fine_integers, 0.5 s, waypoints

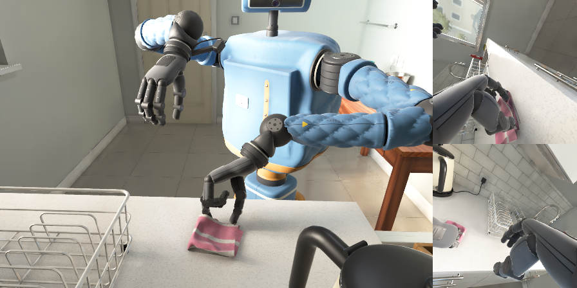R 554 100 1120, 10 6 -99, 95 30 12, 45, tips 17 16 124, 26 77 125, 6 78 125, -15 78 121. L 547 269 934, 41 32 -85, -67 74 -5, 22, tips 17 -20 123, 26 -73 125, 6 -44 75, -13 -40 67. Camera 889 635 1346, -60 -67 -43, -74 67 -1
55359,10048,112012,18204,24978,1715,4462,1699,1623,12355,2629,7715,12488,560,7755,12464,-1534,7774,12118,54696,26884,93367,-9518,24225,2097,2211,1663,-1971,12347,2589,-7291,12482,560,-4371,7496,-1310,-4023,6684

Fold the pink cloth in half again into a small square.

55366,10029,112014,18206,24979,1717,4468,1689,1632,12355,2603,7788,12486,560,7753,12433,-1488,7793,12119,54627,26888,92750,-9718,23912,1168,2226,1671,-1958,12349,2606,-7271,12497,560,-4370,7493,-1312,-3992,6709
